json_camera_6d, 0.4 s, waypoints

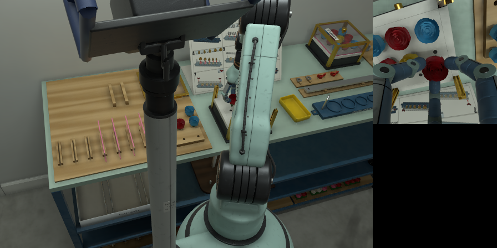R 176 -99 1282, -7 66 75, -89 -39 25, 30, tips 0 -23 146, 21 12 146, -19 11 146. Base. Camera 1030, 7 -65 -75
{"arm": {"position": [0.176, -0.099, 1.282], "rotation": [-0.457, 0.648, -0.610, -0.887, -0.388, 0.251], "gripper": 0.030, "thumb": [0.000, -0.023, 0.146], "index": [0.021, 0.012, 0.146], "middle": [-0.019, 0.011, 0.146]}, "base": [0.000, 0.000, 0.000]}

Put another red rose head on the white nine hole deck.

{"arm": {"position": [0.176, -0.098, 1.283], "rotation": [-0.457, 0.650, -0.607, -0.886, -0.388, 0.253], "gripper": 0.016, "thumb": [0.000, -0.016, 0.143], "index": [0.014, 0.006, 0.142], "middle": [-0.012, 0.006, 0.143]}, "base": [0.000, 0.000, 0.000]}
